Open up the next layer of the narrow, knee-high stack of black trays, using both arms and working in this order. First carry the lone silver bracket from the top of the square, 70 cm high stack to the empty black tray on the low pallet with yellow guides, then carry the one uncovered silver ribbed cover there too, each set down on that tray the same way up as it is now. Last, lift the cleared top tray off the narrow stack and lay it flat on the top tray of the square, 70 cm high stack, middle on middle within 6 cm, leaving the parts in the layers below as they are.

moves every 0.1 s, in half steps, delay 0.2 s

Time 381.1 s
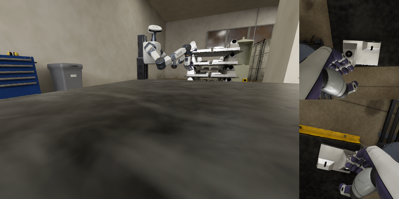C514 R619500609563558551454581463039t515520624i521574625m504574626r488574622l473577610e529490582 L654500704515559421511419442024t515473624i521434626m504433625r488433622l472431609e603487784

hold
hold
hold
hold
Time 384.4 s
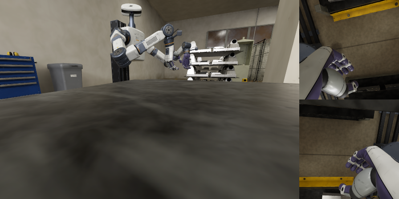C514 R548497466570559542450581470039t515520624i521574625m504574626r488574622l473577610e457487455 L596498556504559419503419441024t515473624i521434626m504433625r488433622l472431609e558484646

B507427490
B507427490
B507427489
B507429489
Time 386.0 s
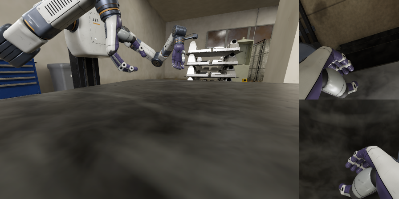C514 R490497353574558534447581476039t515520624i521574625m504574626r488574622l473577610e397487352 L548498437495559419496419441024t515473624i521434626m504433625r488433622l472431609e519484530

B506469495
B506473496
B505477497
B503481497
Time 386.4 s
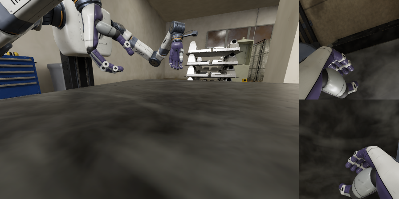C514 R482497338574558533446581477039t515520624i521574625m504574626r488574622l473577609e389487338 L541498422494559419495419441024t515473624i521434626m504433625r488433622l472431609e514484514

B503486498
B503490499
hold
B500498499
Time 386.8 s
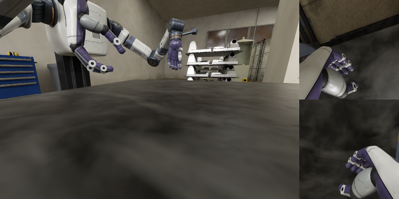C514 R478497331575558532446581477039t515520624i521574625m504574626r488574622l473577610e385487330 L538497413494559419495419441024t515473624i521434626m504433625r488433622l472431609e511484505

B500496499
B502492499
B503488498
B503483497
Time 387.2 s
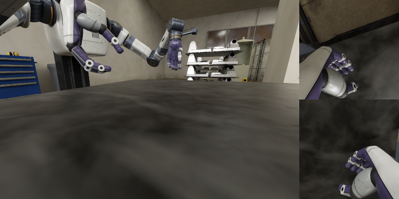C514 R477497330574559532446581477039t515520624i521574625m504574626r488574622l473577610e383487328 L537498412493559419495419442024t515473624i521434626m504433625r488433622l472431609e510484503

B505479497
B506475497
B506471496
B507467495
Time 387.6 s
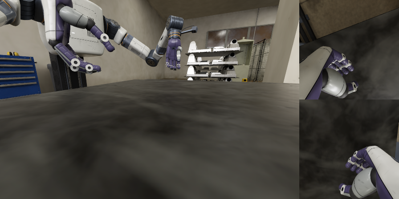C514 R473497321575559531446581477039t515520624i521574625m504574626r488574622l473577610e380487322 L534498404493559419495419442024t515473624i521434626m504433625r488433622l472431609e508484496

B508463494
B509459494
B511456493
B512453493
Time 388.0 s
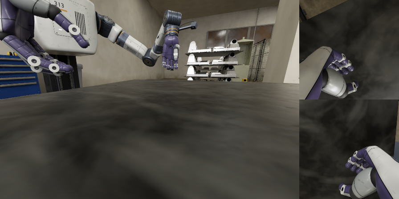C514 R465497306575559530446581478039t515520624i521574625m504574626r488574622l473577610e372487309 L527498387491559419494419442024t515473624i521434626m504433625r488433622l472431609e502484481

B512449492
B513446492
B514444491
B516441491
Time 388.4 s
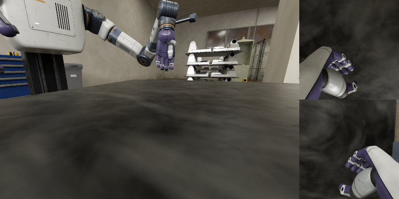C514 R453497285576559529445581480039t515520624i521574625m504574626r488574622l473577610e361487290 L517498364489559420492419442024t515473624i521434626m504433625r488433622l472431609e495484459

B517439491
B517436491
B519434490
B520433489
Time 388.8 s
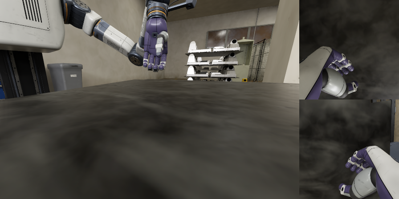C514 R439497258577559526445581481039t515520624i521574625m504574626r488574622l473577610e347487267 L505498336487559420491419442024t515473624i521434626m504433625r488433622l472431609e486484432

B521431489
B522429489
B522429489
B524428489
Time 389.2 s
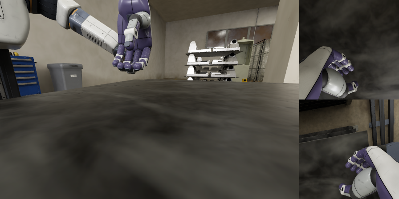C514 R422497228577559524444581483039t515520624i521574625m504574626r488574622l473577610e331487239 L491498303485559420489419442024t515473624i521434626m504433625r488433622l472431609e475484401

B525429489
B525429489
B525429489
B525429489
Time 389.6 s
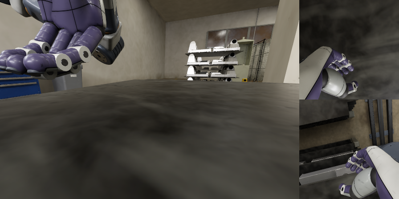C514 R405497195578559521443581485039t515520624i521574625m504574626r488574622l473577610e314487210 L476498269482559421487419443024t515473624i521434626m504433625r488433622l472431609e463484367

B526430489
B528430489
B528432490
B527433490
